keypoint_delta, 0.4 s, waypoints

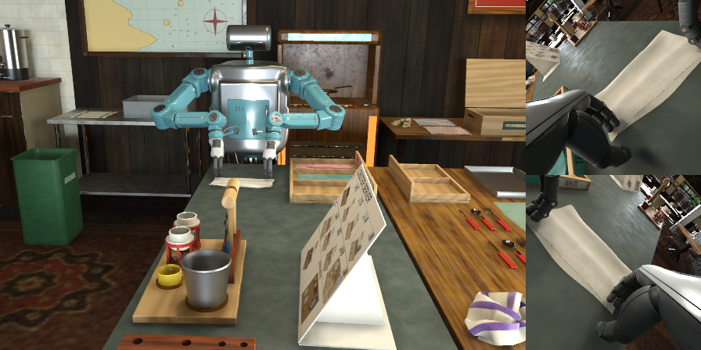R -179 575 1983, 0 99 13, -1 13 -99, 35, tips 15 21 124, 20 70 125, 4 72 125. L 27 575 1962, 2 99 13, 10 -13 99, 36, tips 15 -21 124, 21 -72 125, 4 -72 125. Base. Camera 601, 0 28 96, 100 -1 0

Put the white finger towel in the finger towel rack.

R500450418498511467498494457t500500500i501502501m500500500 L489451421497511459497494467t500500500i500500500m499499500 B500500500
